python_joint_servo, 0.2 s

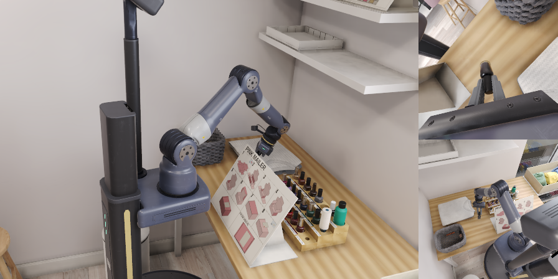R joints -9 58 73 17 76 41, 479 133 109, -46 22 -86, 61 78 -13, 19. Torso joints 534. Base. Camera -482 -1271 1034, 42 80 -44, 89 -45 4
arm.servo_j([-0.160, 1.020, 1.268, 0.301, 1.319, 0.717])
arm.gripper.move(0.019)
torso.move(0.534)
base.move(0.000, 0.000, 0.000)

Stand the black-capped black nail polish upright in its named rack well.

arm.servo_j([-0.127, 0.984, 1.210, 0.190, 1.316, 0.808])
arm.gripper.move(0.014)
